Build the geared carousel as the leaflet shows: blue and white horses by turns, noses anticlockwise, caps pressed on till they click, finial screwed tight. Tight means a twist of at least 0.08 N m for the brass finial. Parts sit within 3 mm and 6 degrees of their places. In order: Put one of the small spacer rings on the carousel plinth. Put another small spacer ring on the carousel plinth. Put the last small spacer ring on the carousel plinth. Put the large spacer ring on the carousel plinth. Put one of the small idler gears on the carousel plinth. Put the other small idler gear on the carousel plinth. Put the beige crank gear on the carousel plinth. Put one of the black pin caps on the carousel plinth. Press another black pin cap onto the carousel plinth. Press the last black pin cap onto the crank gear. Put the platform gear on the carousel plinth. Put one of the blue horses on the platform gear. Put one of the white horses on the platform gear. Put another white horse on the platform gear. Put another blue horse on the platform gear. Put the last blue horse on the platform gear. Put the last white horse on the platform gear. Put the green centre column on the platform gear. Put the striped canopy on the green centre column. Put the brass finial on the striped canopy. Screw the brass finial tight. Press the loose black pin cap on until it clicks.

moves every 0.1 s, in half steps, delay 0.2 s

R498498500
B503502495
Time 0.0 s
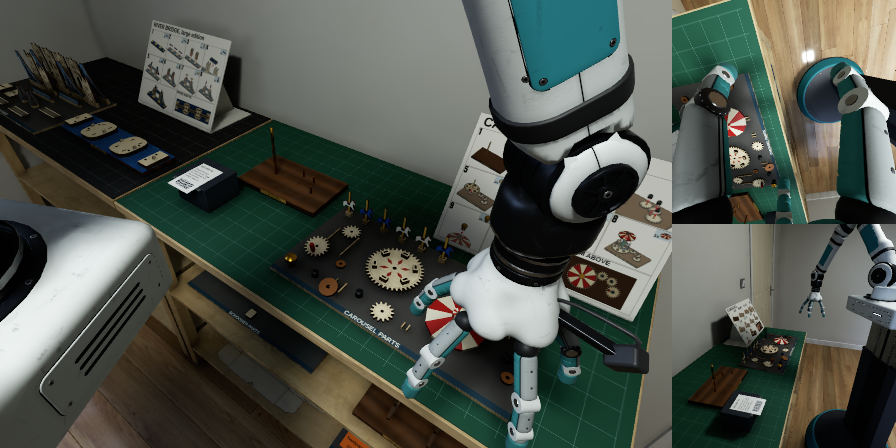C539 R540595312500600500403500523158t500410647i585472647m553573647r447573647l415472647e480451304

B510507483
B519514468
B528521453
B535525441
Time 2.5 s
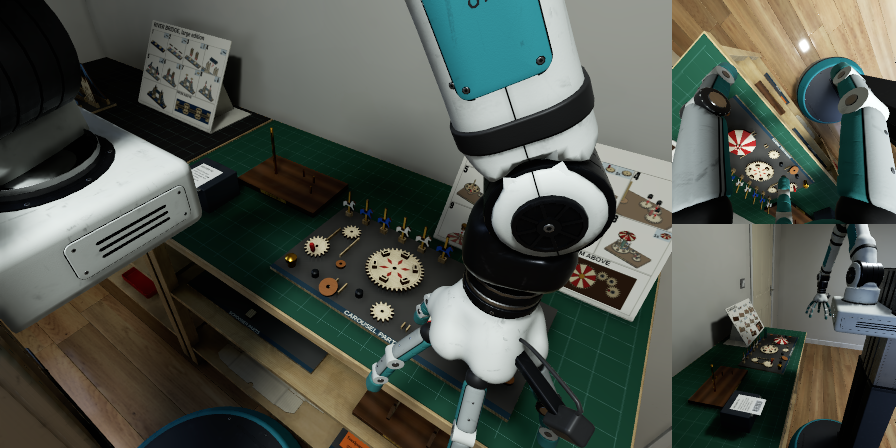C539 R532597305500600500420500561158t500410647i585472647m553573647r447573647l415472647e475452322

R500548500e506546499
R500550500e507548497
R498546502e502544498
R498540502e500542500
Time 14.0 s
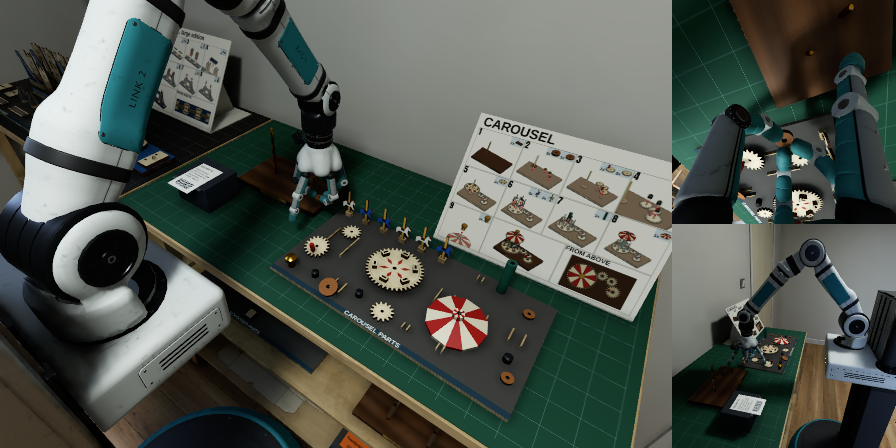C539 R490640448499600499592500461015t500484632i595469643m510513633r491513632l411471645e453506385

R465500611502520498500
R469504602502512500500
R472510588
R482516562
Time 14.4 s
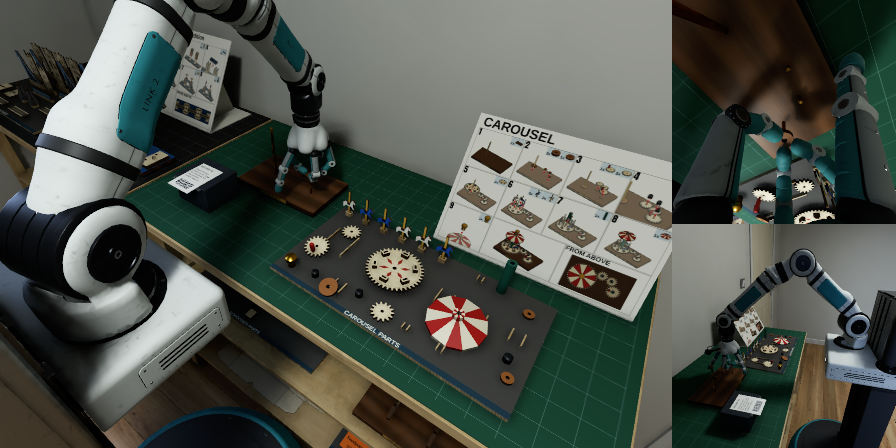C539 R483640473500600499581499442015t500484632i595469643m510513633r491513632l411471645e451516398

R491518533
R498514510
R498506500
hold
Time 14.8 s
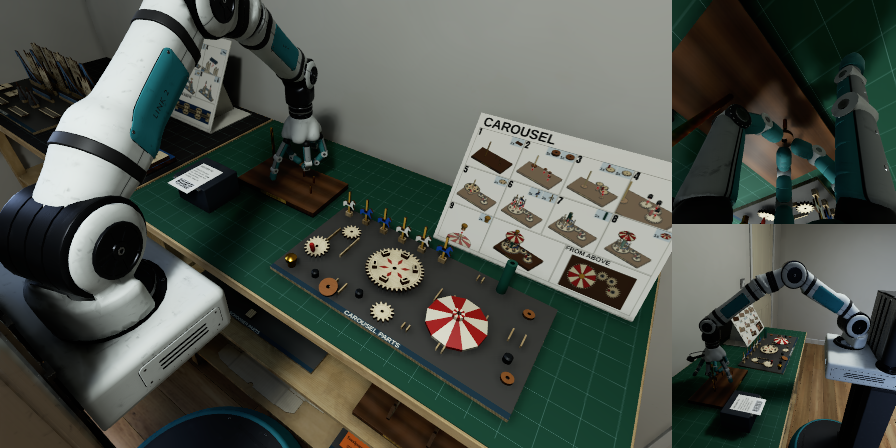C539 R478644487500600499580500440015t500484632i595469643m510513633r491513632l411471645e450526407

R501498496
hold
hold
hold
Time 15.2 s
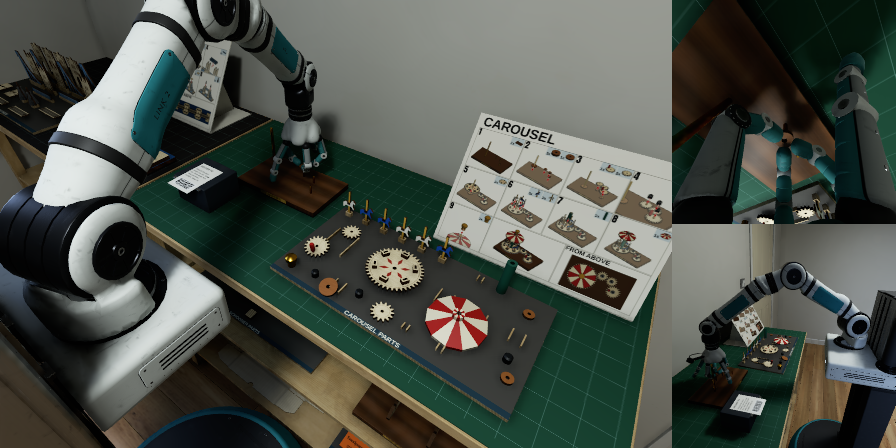C539 R478645488500600500580500440015t500484632i595469643m510513633r491513632l411471645e450526407

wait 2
R501502496
R503508497
R503512497
R500510498
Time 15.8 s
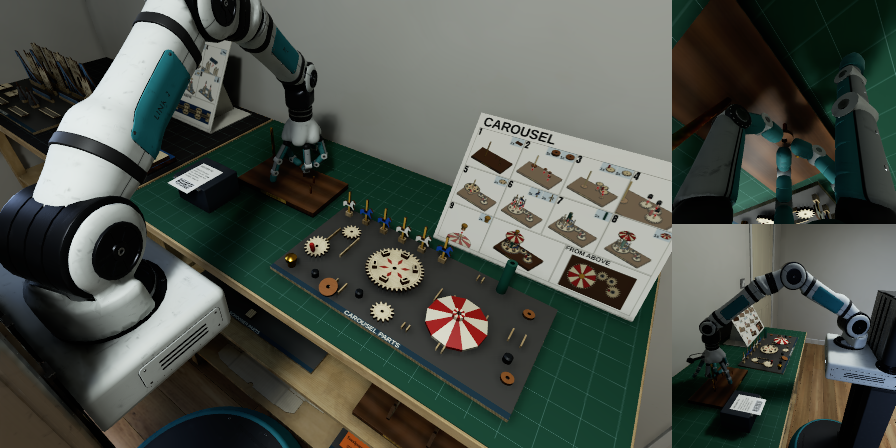C539 R478645488500600500580500440015t500484632i595469643m510513633r491513632l411471645e450526407

R500506498502500498500
hold
hold
R501506496t500504497i504498497r502497498
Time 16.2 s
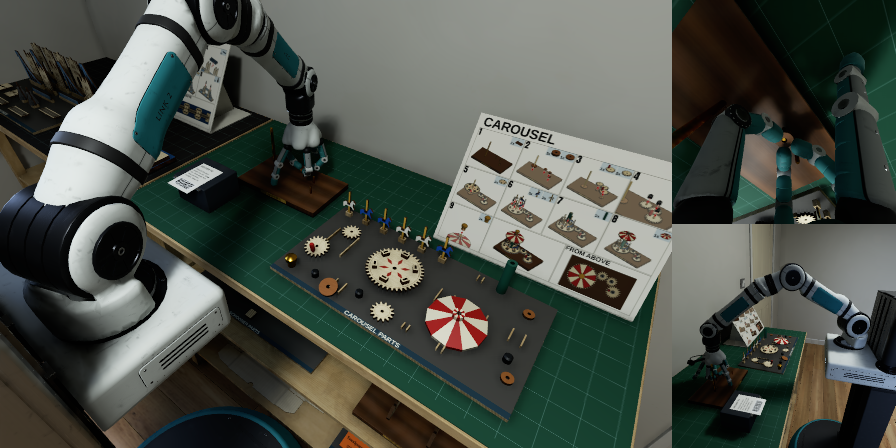C539 R479648488500600500580500440015t500484632i595469643m510513633r491512632l411471645e450527408

R501516496t500503498m497497498r501498499
R501518496i505498497m498498498r501499499l499500499
R500514498t500502498r500499499l498499499
Rt500501500i501500499m500499500r500499500l501500500
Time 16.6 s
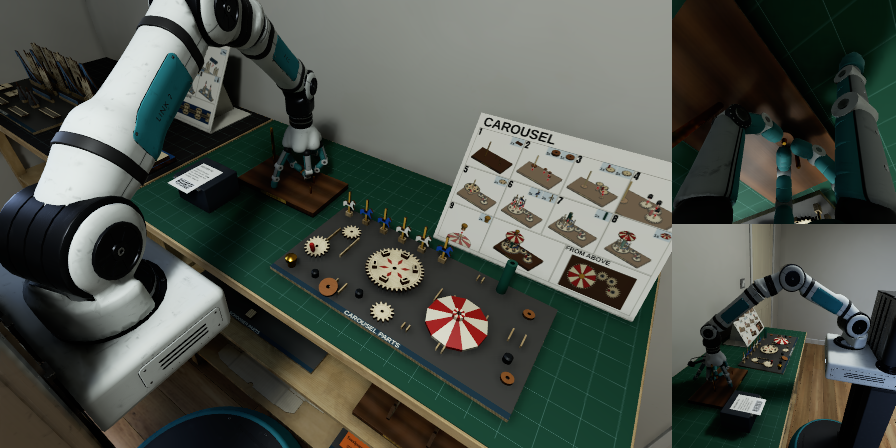C539 R479650488500600500580500440015t500484632i595469643m510513633r491512633l411471645e450528408

R501508496500502500500t500499500i498501501m501500500r500501500
R499506496m501501500l502500501
R499500496t500499500r499501500
R499482496503498497500t500498500m501502500r499502500
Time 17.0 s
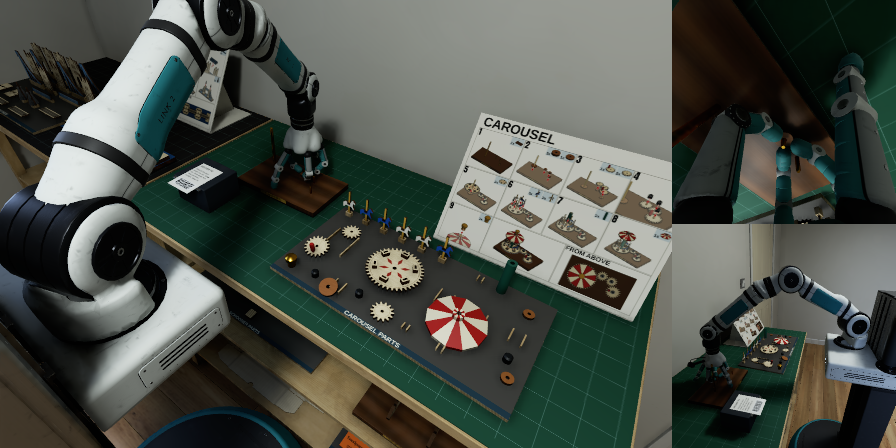C539 R479651488499600499580501440016t500484632i593470644m510512633r491513633l409471644e451530409

R501458496i507498495l497499499
R508426490503494497500t500495500i510497493m503504500r497504500l492498496
R519408478500490498500t500495500i515495490m503505500r497504500l487496493
R540414458500486500500i518494487r497504500l487496492
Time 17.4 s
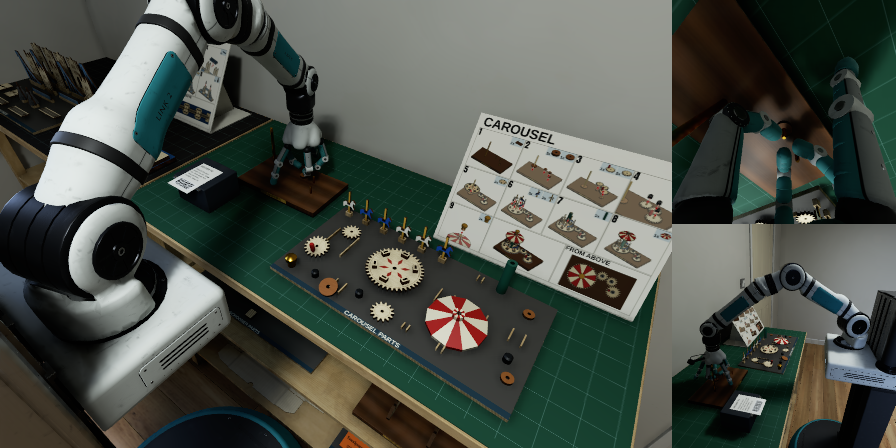C539 R479645487500600500581500441020t500482632i592470645m511514633r490514633l409470644e450527407

R560432440500484500500i514495489m501502500l487496491
R574458426500482500500i506498495l489496491
R577480419498480500500i504499497
R580492415498478500500l495498496
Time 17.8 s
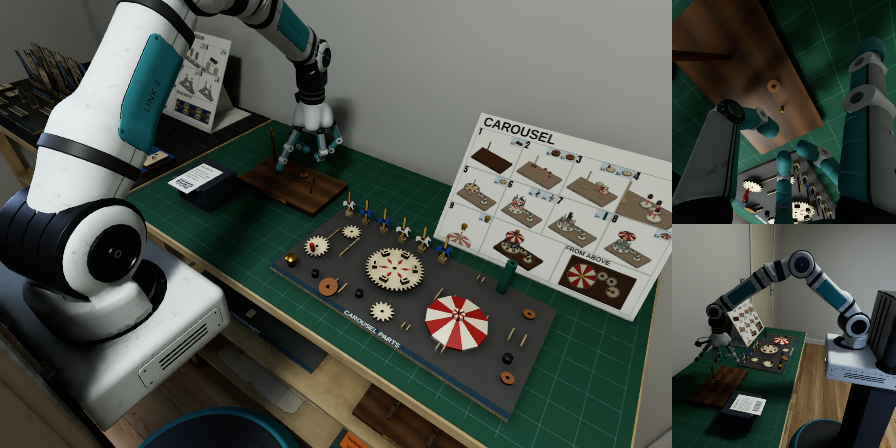C539 R489629478500600501587500450029t500477632i607465635m513518633r487518632l394466635e451516398

R582496416500476500500
R582498416500476500500i504498496l499500499
R580498415498474500500
R580498417498474500500i503499497l498500498
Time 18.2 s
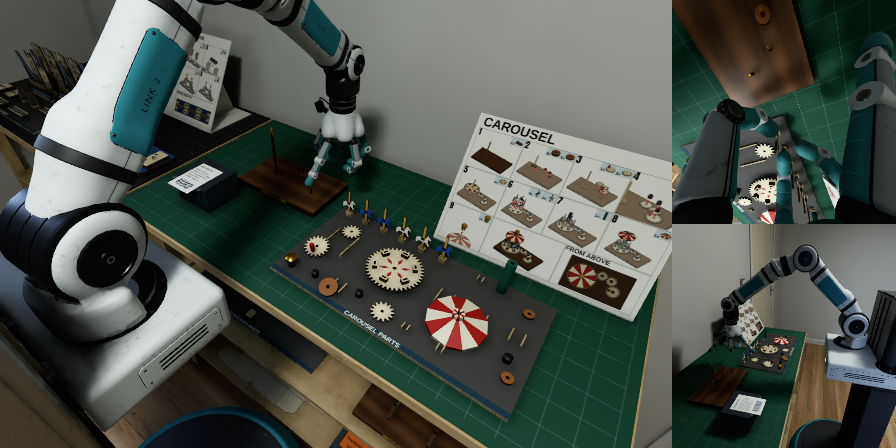C539 R506627460500600501594500466030t500477632i610465632m513518633r486519633l388463630e458510388

R582498418500474500500l497499497
R582498416500472500500
R580498415498472498500
R580498415498472498500
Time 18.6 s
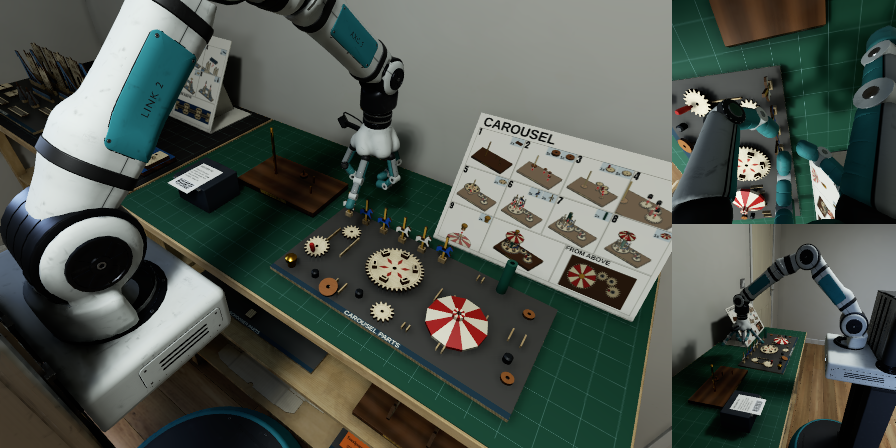C539 R524627442499600501599501485030t500477632i613463629m513518633r486519633l389464631e465508381

R580498417500472500500
R582500418500472500500
R582498418500472500500
R580498415498472500500
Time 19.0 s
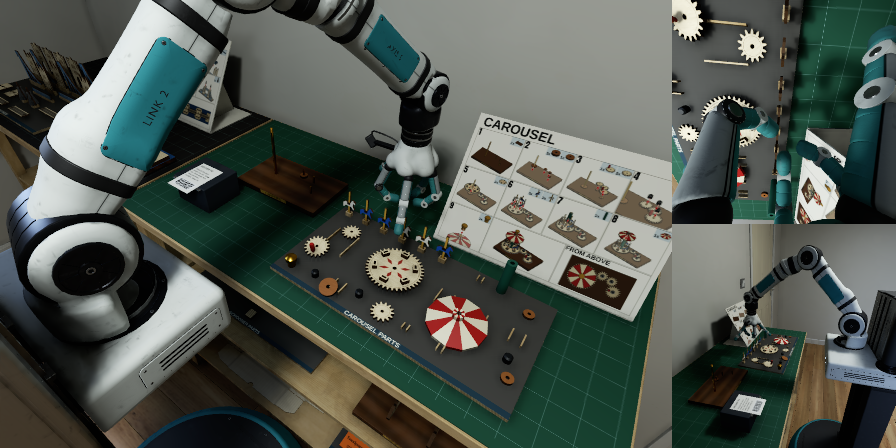C539 R541627424499600501600500506030t500477632i613463629m513518633r486519633l389464631e472509373

R580498415498472498500
R580498417500474498500
R578500417500474500500
R580498417498476500500
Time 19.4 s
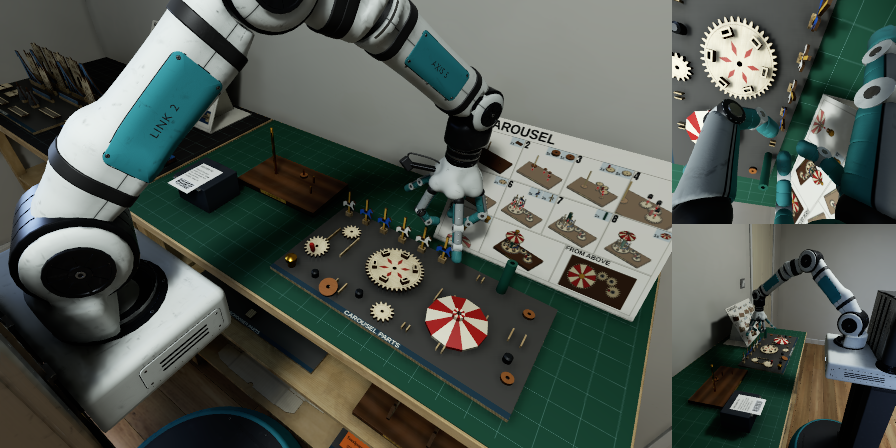C539 R559627406500600500596500527030t500477632i613463629m513518633r486519633l389464631e480512367

R580498417498478498500
R579502419500478498500
R577508419500480500500
R574528424498482498500
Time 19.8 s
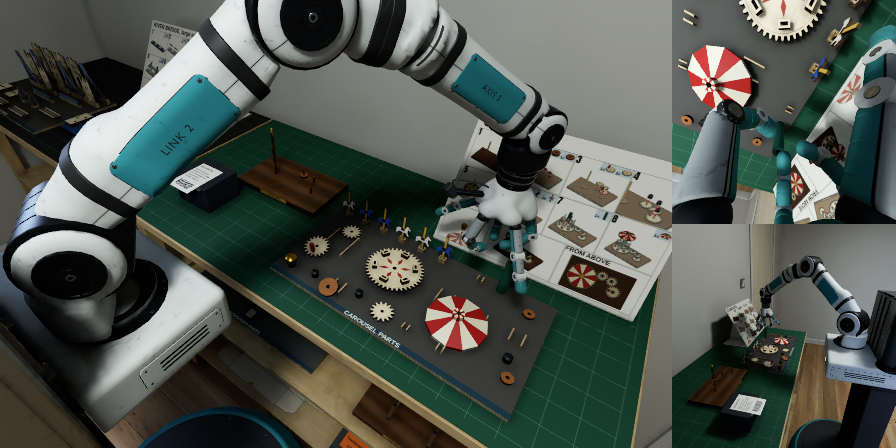C539 R577627388500600500590500544030t500477632i613463629m513518633r486519633l389464631e489518360

R565548430498484498500
R546568451500486498500
R527578471500490498500
R511568488
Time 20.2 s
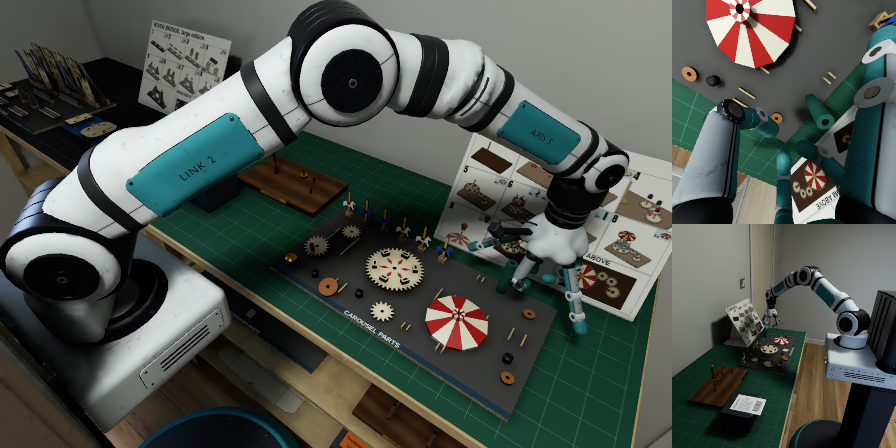C539 R592635372499600500583501556030t500477632i613463629m513518633r486519633l389464631e499530353

R501546496498498498500
R496520499
hold
hold
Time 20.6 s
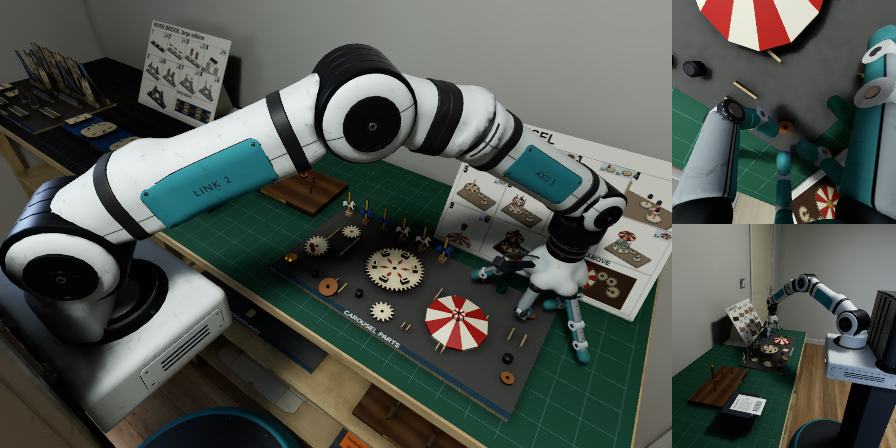C539 R594649370500600500581500559030t500477632i613463629m513518633r486519633l389464631e505540352

R498498500
hold
R498506502
R496520501502500500500
R496526501
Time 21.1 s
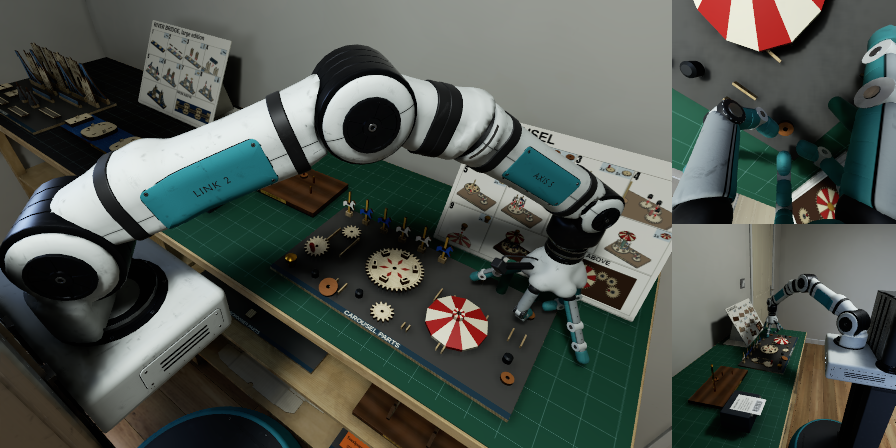C539 R595649370500600500581500559030t500477632i613463629m513518633r486519633l389464631e505540352

R498522500
R498514500
hold
R498498500
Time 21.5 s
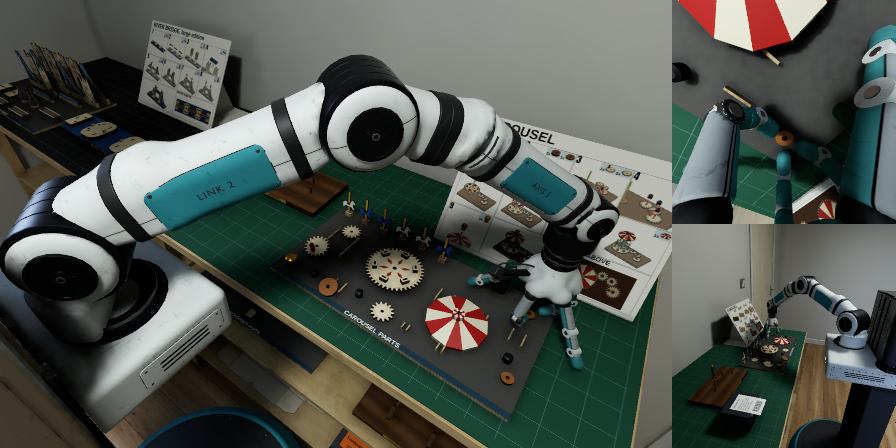C539 R594654370500600500581500559030t500477632i613463629m513518633r486519633l389464631e506543353

Rt500501500m499499500r501499500l499500499
Rt500505500m497496500r503496500
Rt500508500m495493500r505493500
Rt500505500m497496500r503496500l498499498
Rt500504500m497496500r503496500
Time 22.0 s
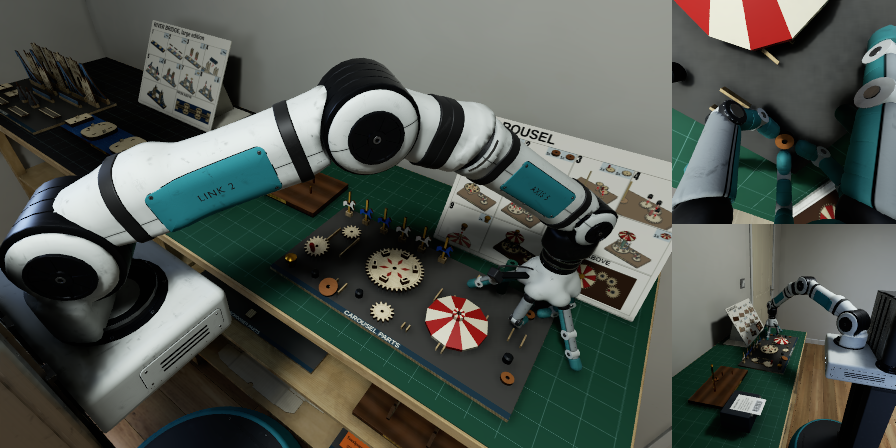C539 R594655370500600500581500559025t500480632i613463629m512517633r488517633l390464631e506543353

Rt500500499m499499499r500499499
Rt500502498i498501502m498498498r502498498l499500499
Rt500504496i494502505m497496496r503496496l503501502
Rt500505497l506502505
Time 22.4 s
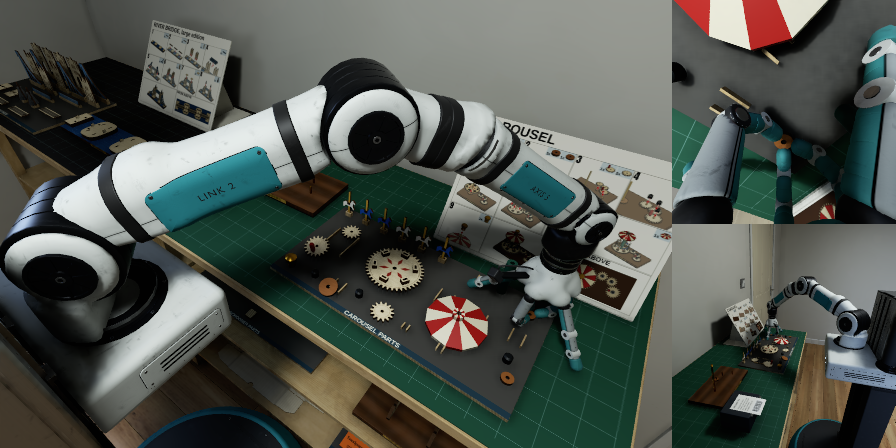C539 R594655370500600500581500559017t500483632i613463629m510513633r490513633l389464631e506543353

Rt500503499i494502505m499498499r502498499l506502505
Ri494502505m498498498r502498498
Rt500504498i494502505m498497498r502497498l501500501
Ri494502504m498496497l501500500
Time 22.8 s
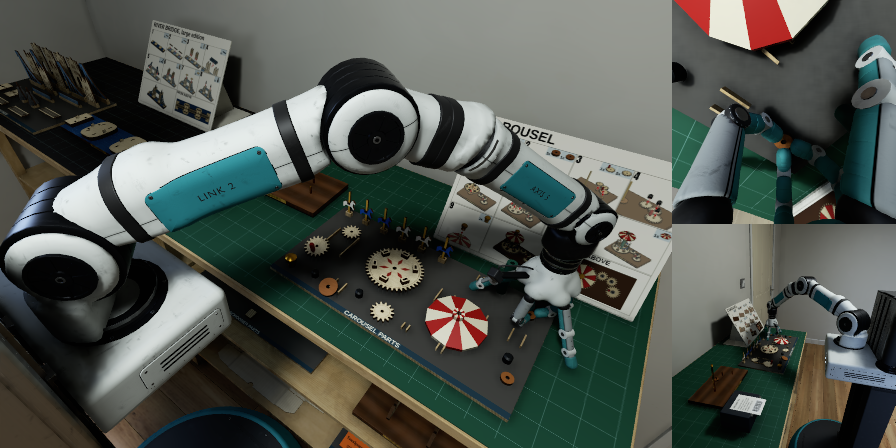C539 R594655370500600500581500559015t500484632i607465634m509513632r491513632l397467638e506543353

R498492500i494502504r503496497l501500501
R498482500t500505497i494502504
R498472500i493502504l504502503
R498466500i493502504m497496498l503501502
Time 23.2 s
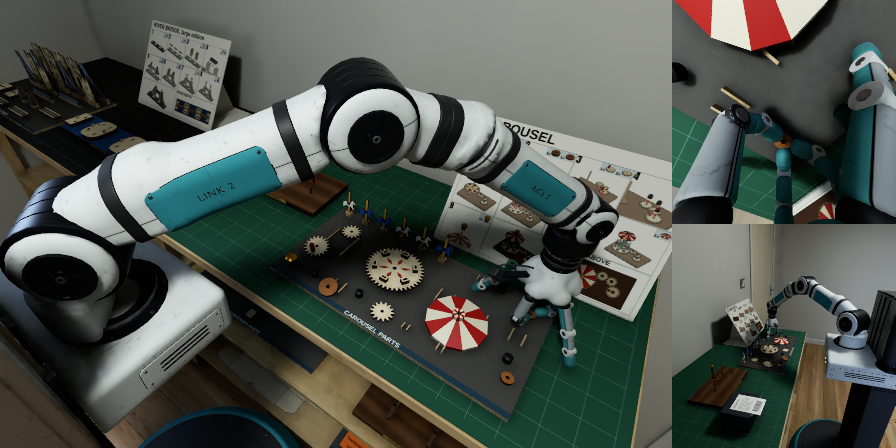C539 R594654370500600501581500559015t500484632i602467638m509513632r491513632l399467639e506543353

R496476499i493502504l502501501
Ri494502503
Ri494502503l501500501
Rl503501502
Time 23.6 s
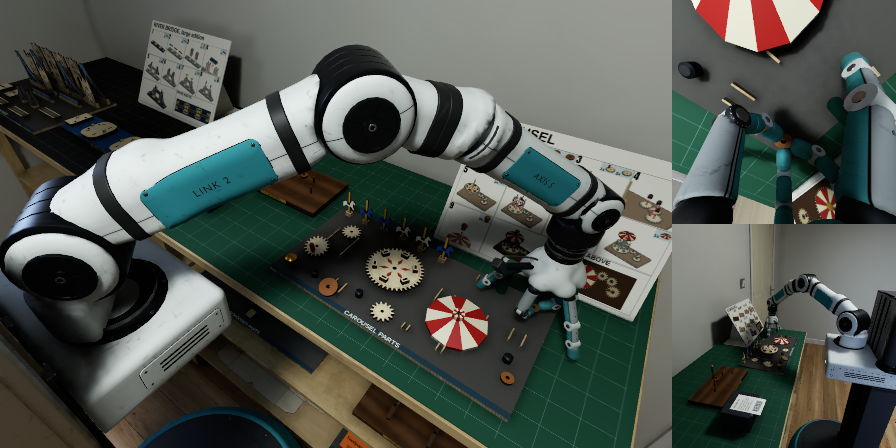C539 R594649370500600501581500559015t500484632i594469643m509512633r491513632l402468641e505540352

hold
Rl500500499
R496496501r503496498l499500499
R495496503l501500500
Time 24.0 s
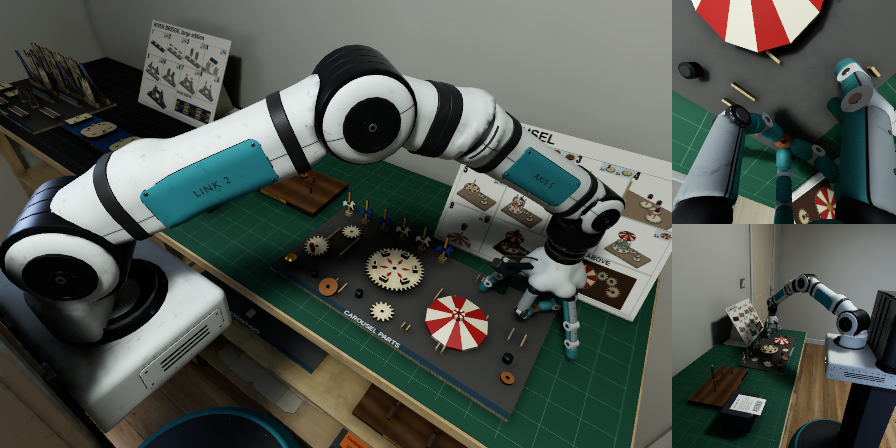C539 R594649370500600500581500559015t500484632i589471645m509512633r491513632l405469643e505540352

Rl504501502
hold
Rl504501502
hold
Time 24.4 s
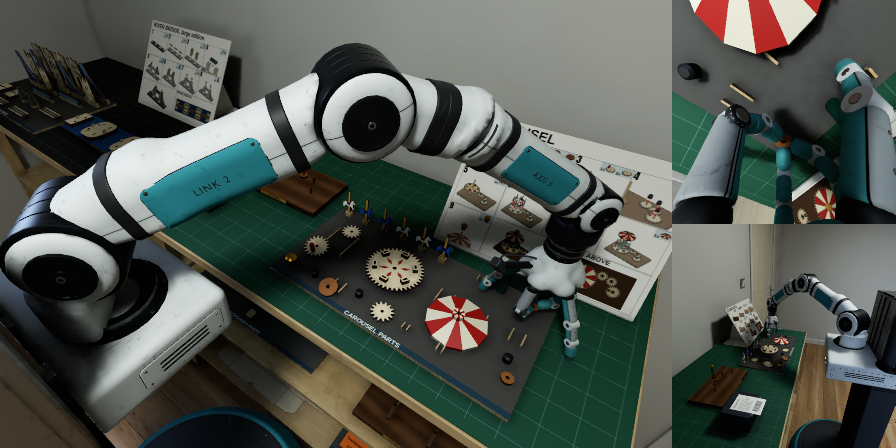C539 R594649371500600500581500559015t500484632i589471645m509512633r491513633l406469643e505540352

R496488499l503501501
R496466499
R493440505500498500500
R482416517500496500500
R464408533500494500500
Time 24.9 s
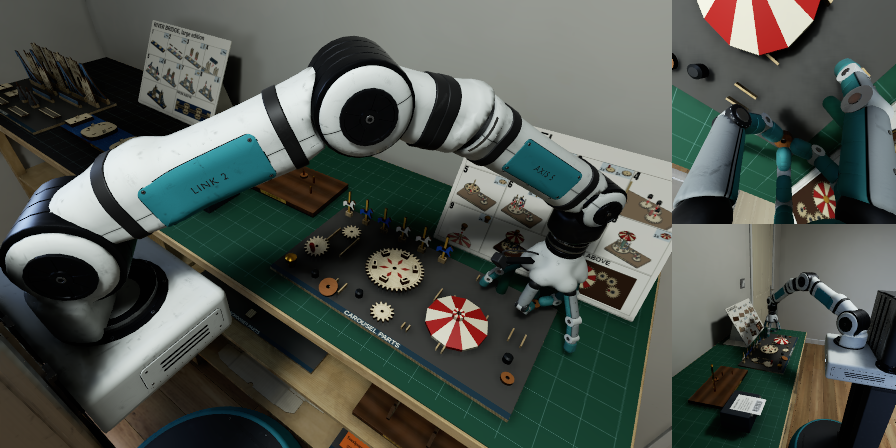C539 R594642371500600501581500559015t500484632i589471645m509512633r491513633l411471645e503536352

R446420551500494500500
R430444566500492500500
R422470577500492502500
R416486582500492502500
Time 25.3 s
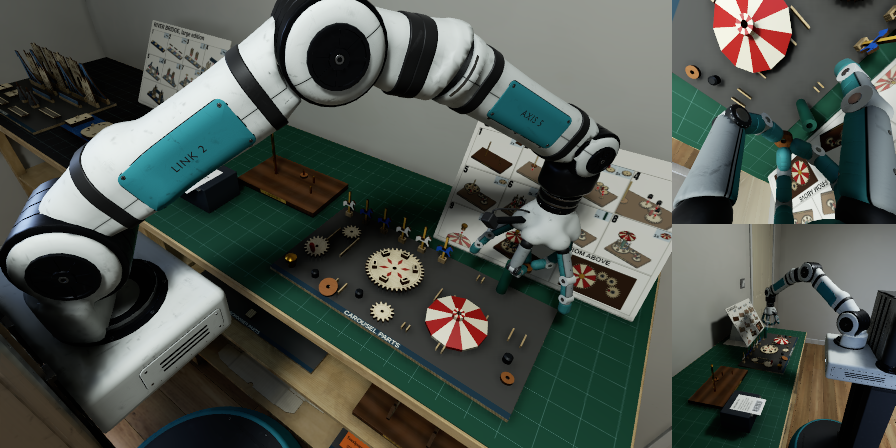C539 R585627379500600501578499562015t500484632i589471645m509512633r491513633l411471645e496525354

R416496582500492500500
R416498582500490500500
R414498581500490502500
R414498581500490502500
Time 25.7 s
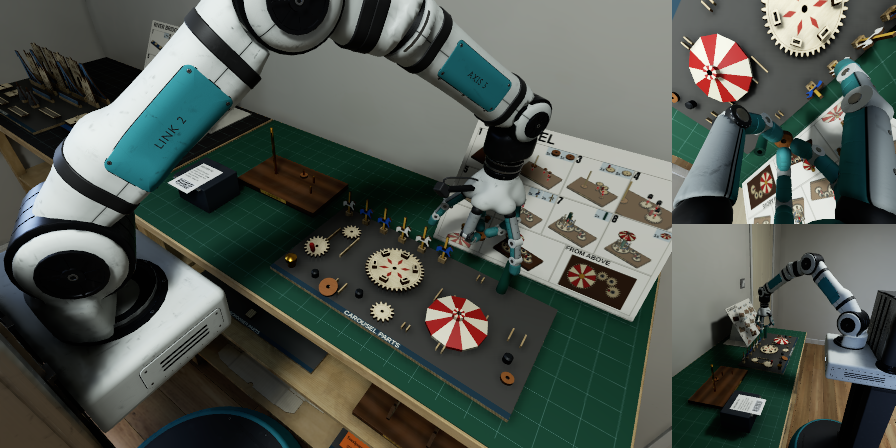C539 R568625397500600500574500567015t500484632i589471645m509512633r491513633l411471645e486515361

R416498582502490500500
R416498582502490500500
R416496582500490500500
R416498582500488500500
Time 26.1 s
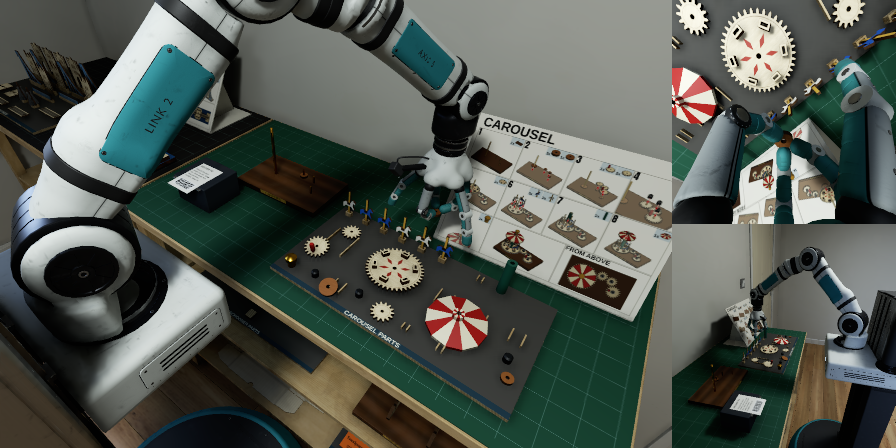C539 R550625415500600500569500573015t500484632i589471645m509512633r491513633l411471645e477510368

R417498580502488500500
R417500580502490502500
R417498580502490502500
R416498582500490500500
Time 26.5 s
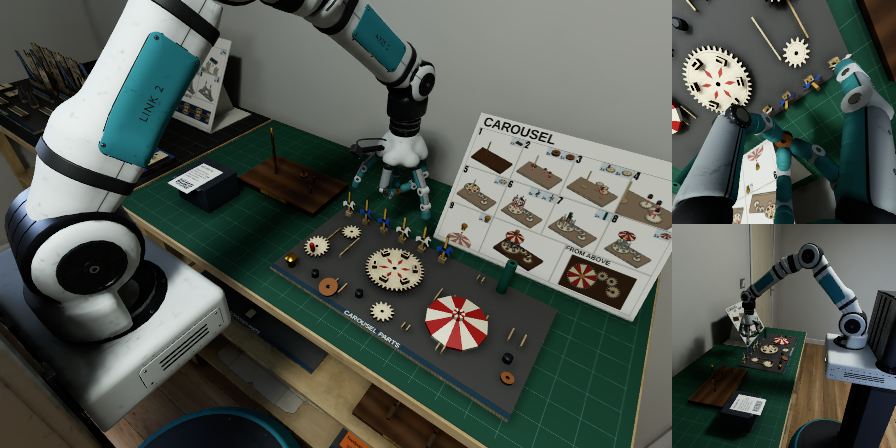C539 R532625433501600500562500578015t500485632i589471645m509512633r491513633l411471645e469507375

R416498582500490500500
R417498580502490502500
R419498580502492502500
R419500580502492500500
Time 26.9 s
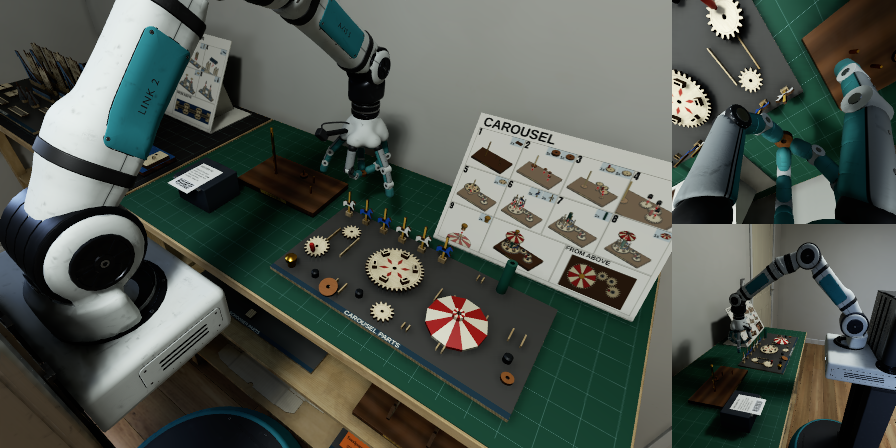C539 R514625452500600499556500583015t500485632i589471645m509512633r491513633l411471645e461508382

R419504580502492500500
R420520574500492500500
R427542570500494500500
R443560555502494500500
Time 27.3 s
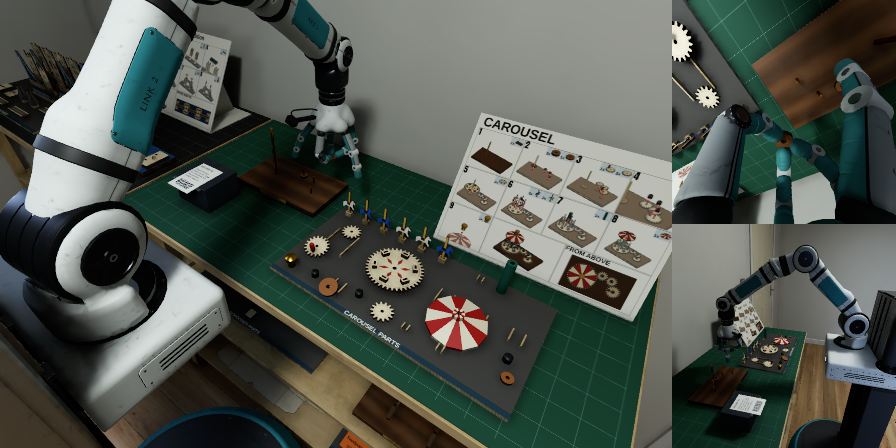C539 R496626469500600500551500586015t500485632i589471645m509512633r491513633l411471645e455511391

R466570533
R485566513
R496546501
R498524498
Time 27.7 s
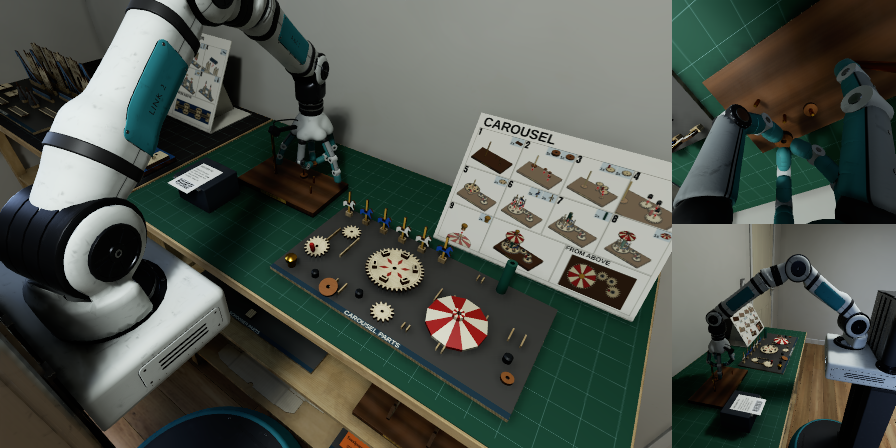C539 R485640480500600499548500587015t500485632i589471645m509512633r491513633l411471645e452519401

Rt500504497m497496496r503496496
R500500498
hold
hold
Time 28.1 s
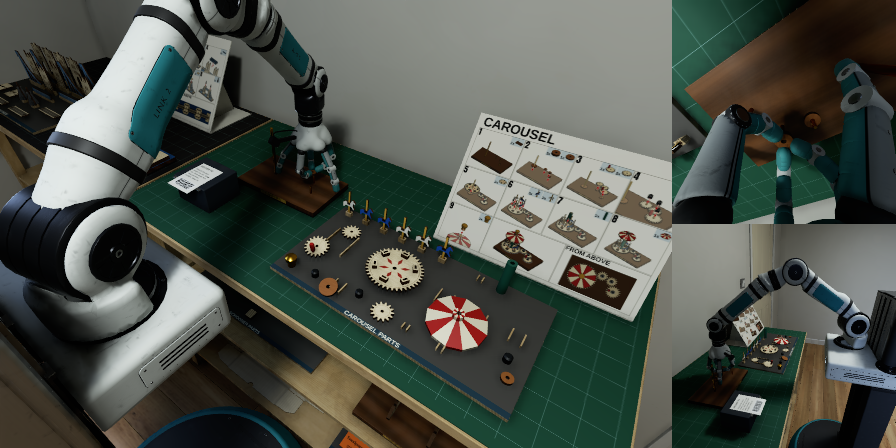C539 R485645480500600500548500587015t500484632i589471645m509512633r490513633l411471645e453523403

hold
hold
R503498497
R503498495
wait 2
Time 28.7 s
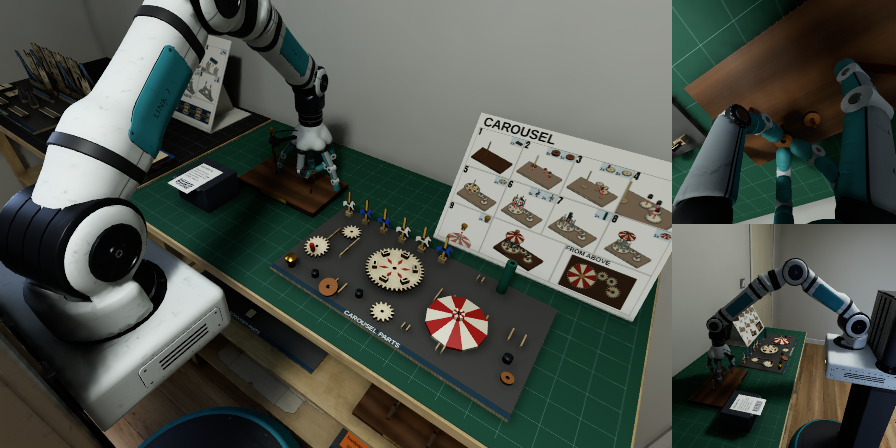C539 R485645480500600500548500587015t500484632i589471645m509512633r490513633l411471645e453523403

hold
R500504498
R502508498500498500500
R502510498
R500510498
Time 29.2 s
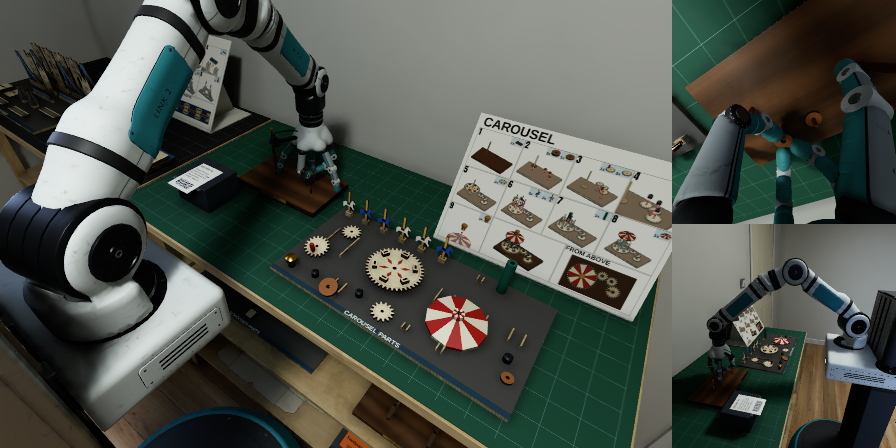C539 R485645480500600500548500587015t500484632i589471645m509512633r490513633l411471645e453523403

hold
hold
hold
R500508498t500504497m498498498r503497497
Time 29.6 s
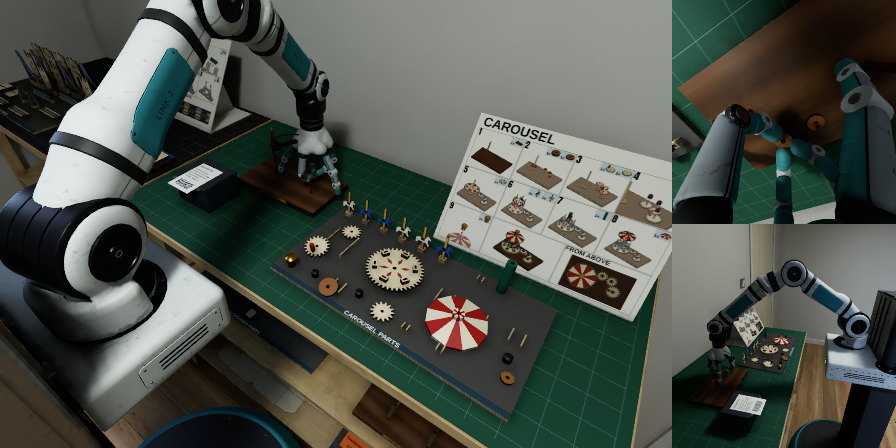C539 R486647480500600500548500588015t500484632i589471645m509512632r490513633l411471645e453524404

R500518498t500503498r503498498
R500518498t500502498i502499499m499499499r502498498l498500499
R500512498t500502499r502499499l498499499
R498508498500502500500t500501500i501500500m500499500r501500500l499500500
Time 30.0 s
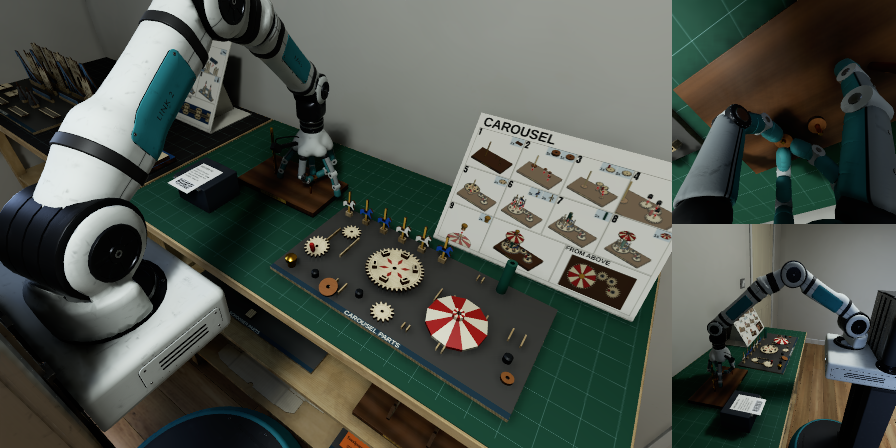C539 R486650480500600500548500588015t500484632i590471645m509512632r490513633l411471645e454526405

Rt500499500i499501501m500501500r500501500l501500501
Rr499501500
R499502496m501502500
R499482496t500498500r498501500l501500500
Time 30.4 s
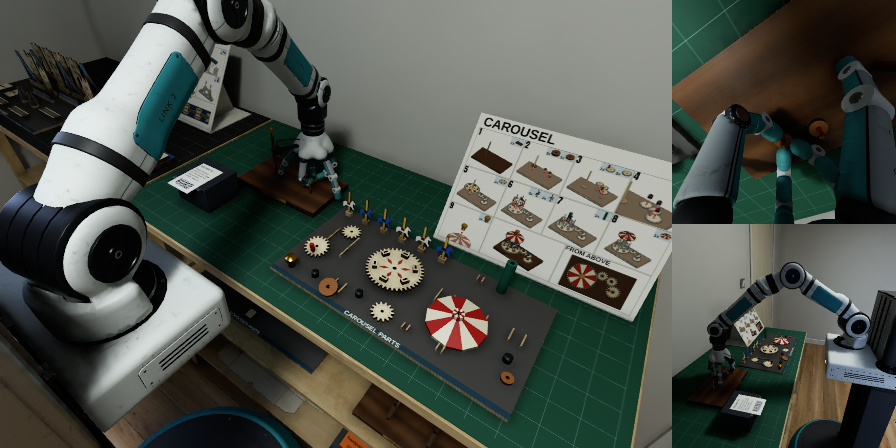C539 R486651480499600500548501588015t500484633i591470644m509512632r491513633l409470644e454526405

R501458494r499501500
R507426487500498498500t500495500i503499498m503504500r497504500l496499498
R516406473500496498500t500495500i513496492m503505500r497505500l487496492
R532412448m503504500l487496492
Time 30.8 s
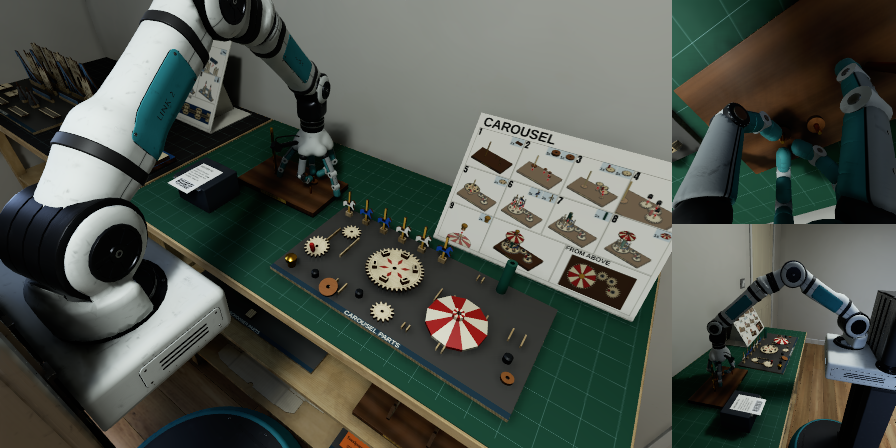C539 R486647480499600500548501588019t500482632i590471645m510514632r489514633l411471645e454524404

R545434424500498500500i513496492l487496492
R555462410500496500500i510497493l490497493
R558480402498496500500i508497494l491497494
R561492399498496500500i507497494l493498494
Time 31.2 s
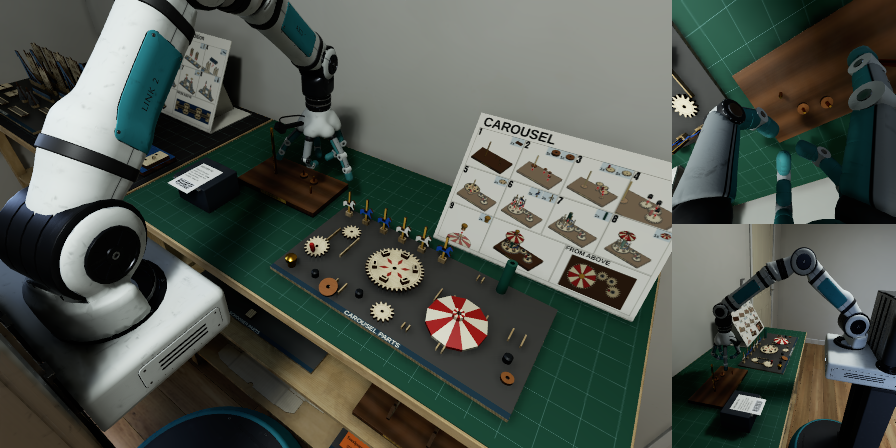C539 R492630470500600501546499589029t500477632i602467638m513518632r486518633l398467638e453512393

R562496397498496500500i505498495l495498495
R561498399500496500500l497499497
R561498399500496500500i502499498
R561500399498494500500
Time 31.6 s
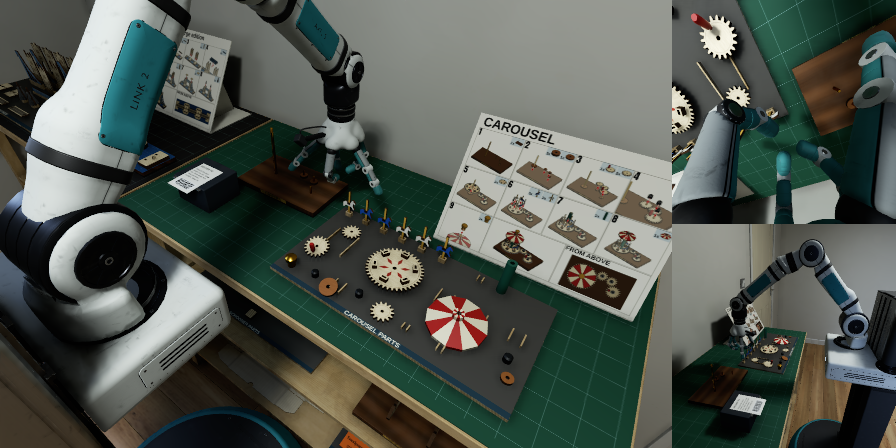C539 R505627449500600500543500590030t500477632i611464631m513518633r486519633l389464631e457505381

R559500398498494500500
R559498398498496500500
R561496399500496500500
R561498399500494500500
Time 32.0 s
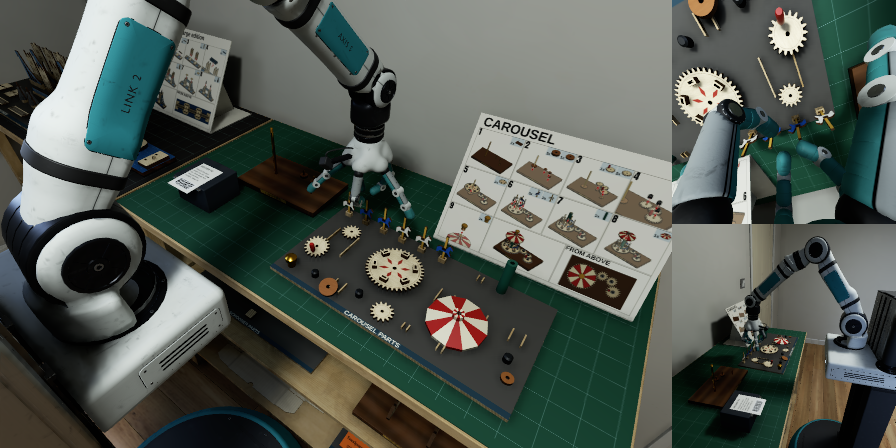C539 R518628427500600500540500592030t500477632i613463629m513518633r486519633l387463629e461501372

R561498399
R559500398498496500500
R559500398498494500500
R559498400498494498500
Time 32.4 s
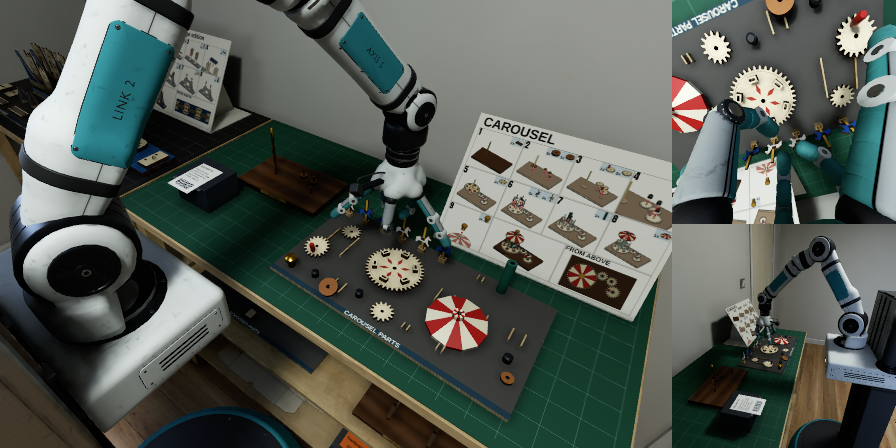C539 R531627406499600501537499593030t500477632i613463629m513518633r486519633l387463629e465500363

R559498400498496498500
R561498401498496500500
R561498401498496500500
R559498400500496500500
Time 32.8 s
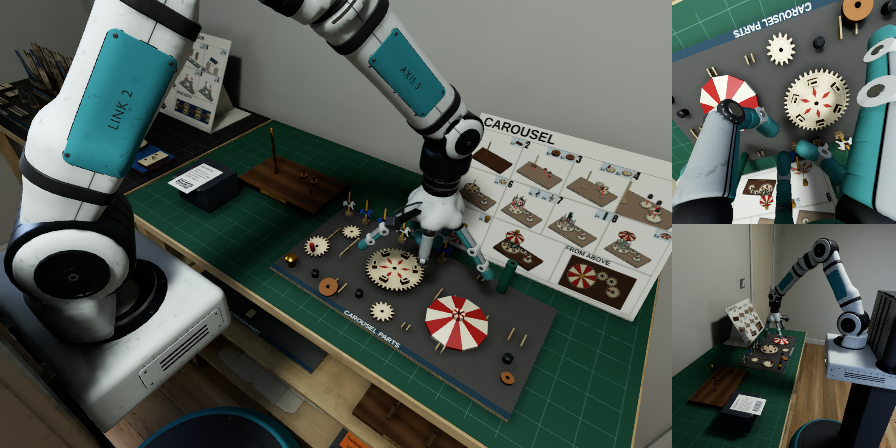C539 R544627384500600500533500594030t500477632i613463629m513518633r486519633l387463629e471501355

R559498400500496498500
R559502398498496498500
R559508400498496500500
R555526408498496500500
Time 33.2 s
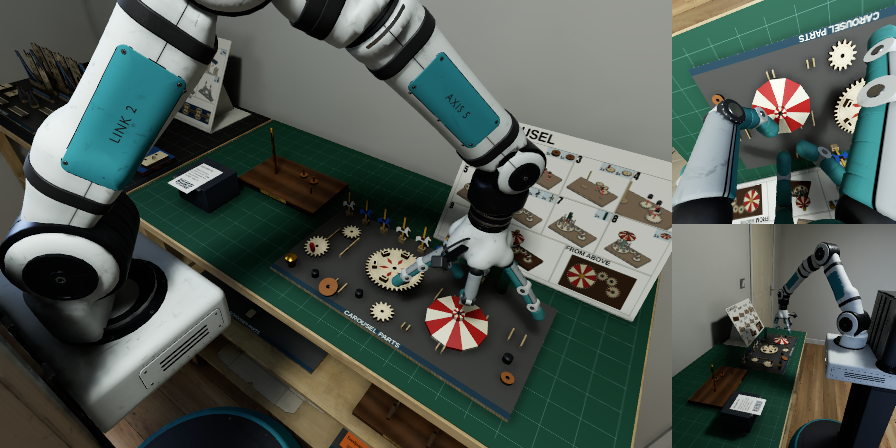C539 R557627362499600501530499596030t500477632i613463629m513518633r486519633l387463629e477504347

R549546417
R534568438500498498500
R521580462500498498500
R508568483
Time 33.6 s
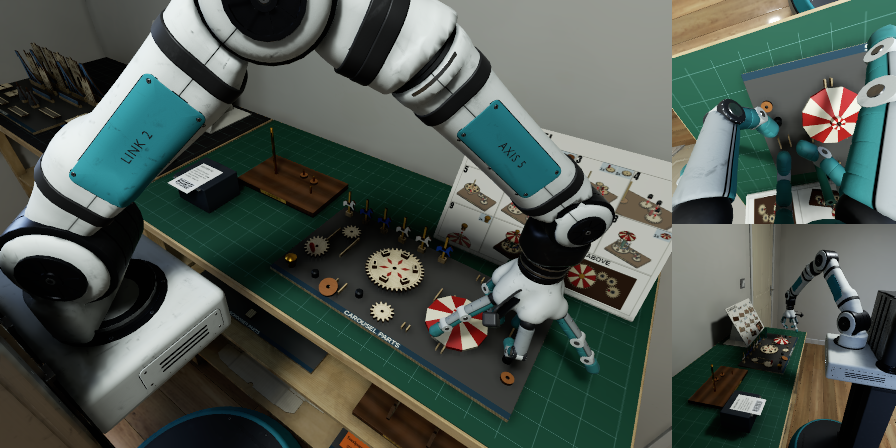C539 R570633342499600500527500596030t500477632i613463629m513518633r486519633l387463629e487511339

R501546496
R498520500
R496504501
R496498501
